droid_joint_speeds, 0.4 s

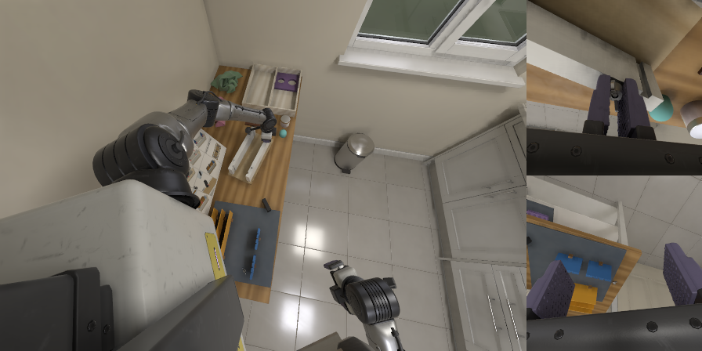R joints 49 39 -77 126 57 -96 81, 357 -130 1190, 0 0 -100, 0 -100 0, 94. L joints 17 55 -47 62 68 -54 -27, 386 563 954, 0 0 -100, 44 90 0, 12. Torso joints 763. Base. Head 70 69. Camera 179 52 1806, 12 34 -93, 94 -34 0

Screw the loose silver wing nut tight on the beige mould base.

[0.00, 0.00, 0.00, 0.00, 0.00, 0.00, 0.00, 0.00, 0.00, 0.00, 0.00, 0.00, 0.00, 0.00, 0.00, 0.66, 0.000, 0.000, 0.000, 0.000, 0.00, 0.00]
